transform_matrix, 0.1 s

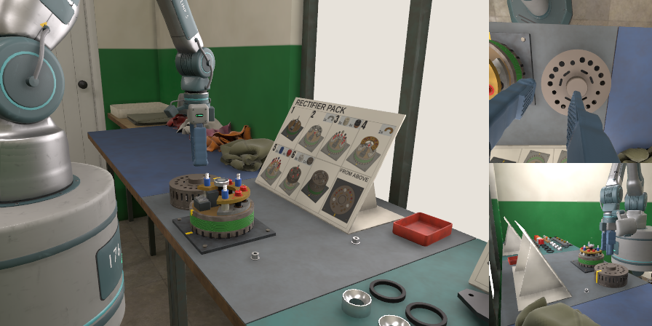R 311 387 130, 0 3 -100, -13 99 3, 51. Camera 328 -631 399, 10 96 -27, 99 -11 0
matrix: -0.992 -0.129 -0.005 0.311 -0.129 0.991 0.029 0.387 0.001 0.029 -1.000 0.130; gripper: 0.051

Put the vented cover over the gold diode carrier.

matrix: -0.993 -0.120 -0.004 0.305 -0.121 0.992 0.045 0.412 -0.002 0.045 -0.999 0.114
